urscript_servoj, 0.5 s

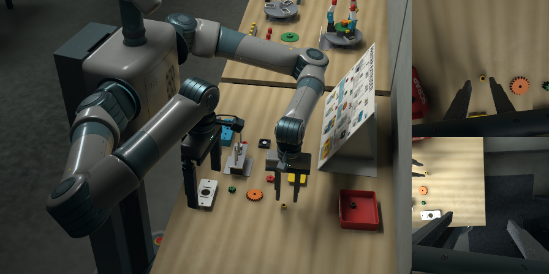R joints 115 65 -82 131 -62 104 -109, 398 -301 362, 0 0 -100, 0 -100 0, 128. L joints 75 20 -90 109 75 -91 11, 512 31 53, 0 1 -100, -98 -20 0, 42. Torso joints 759. Base. Camera 848 -1220 1333, -34 70 -63, 92 40 -5
servoj([2.0017, 1.1267, -1.4390, 2.2928, -1.0755, 1.8147, -1.8973]) # right
rq_move(0) # right
servoj([1.3176, 0.3405, -1.5678, 1.8979, 1.3124, -1.5898, 0.1901]) # left
rq_move(172) # left
set_torso([0.759])
set_base([0.000, 0.000, 0.0000])

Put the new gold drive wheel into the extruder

servoj([2.0021, 1.1274, -1.4388, 2.2938, -1.0753, 1.8146, -1.8968]) # right
servoj([1.3008, 0.3403, -1.5773, 1.8932, 1.2963, -1.5788, 0.1792]) # left
set_base([0.000, 0.000, -0.0001])
